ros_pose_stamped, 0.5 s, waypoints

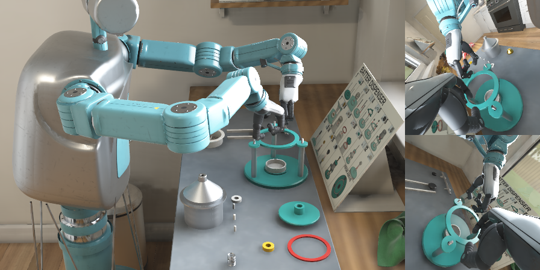R 567 -68 149, -2 1 -100, 82 57 -1, 13, tips 17 27 106, 17 67 108, 6 43 74. L 624 34 150, -2 1 -100, 7 100 1, 13, tips 17 -27 106, 17 -67 108, 6 -43 74. Base. Camera 437 -1473 865, -3 89 -45, 100 2 -3
right_pose: {position: {x: 0.5665, y: -0.0679, z: 0.1495}, orientation: {x: -0.466, y: -0.885, z: 0.000, w: 0.013}}
right_gripper: {position: 0.0134}
right_thumb: {thumb_x: 0.0171, thumb_y: 0.0268, thumb_z: 0.1063}
right_index: {index_x: 0.0172, index_y: 0.0670, index_z: 0.1081}
right_middle: {middle_x: 0.0064, middle_y: 0.0434, middle_z: 0.0742}
left_pose: {position: {x: 0.6236, y: 0.0337, z: 0.1504}, orientation: {x: -0.035, y: -0.999, z: -0.005, w: 0.009}}
left_gripper: {position: 0.0131}
left_thumb: {thumb_x: 0.0171, thumb_y: -0.0271, thumb_z: 0.1061}
left_index: {index_x: 0.0174, index_y: -0.0673, index_z: 0.1082}
left_middle: {middle_x: 0.0062, middle_y: -0.0432, middle_z: 0.0737}
base: {forward: 0.0000, left: 0.0000, turn_left: 0.000}

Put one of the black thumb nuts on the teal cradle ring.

right_pose: {position: {x: 0.5402, y: -0.1155, z: 0.1823}, orientation: {x: -0.459, y: -0.889, z: 0.001, w: 0.013}}
right_thumb: {thumb_x: 0.0170, thumb_y: 0.0272, thumb_z: 0.1063}
right_index: {index_x: 0.0171, index_y: 0.0669, index_z: 0.1080}
right_middle: {middle_x: 0.0063, middle_y: 0.0435, middle_z: 0.0744}
left_pose: {position: {x: 0.6178, y: 0.0941, z: 0.1589}, orientation: {x: 0.012, y: -1.000, z: -0.005, w: 0.010}}
left_gripper: {position: 0.0132}
left_thumb: {thumb_x: 0.0171, thumb_y: -0.0254, thumb_z: 0.1066}
left_index: {index_x: 0.0174, index_y: -0.0683, index_z: 0.1072}
left_middle: {middle_x: 0.0062, middle_y: -0.0430, middle_z: 0.0733}
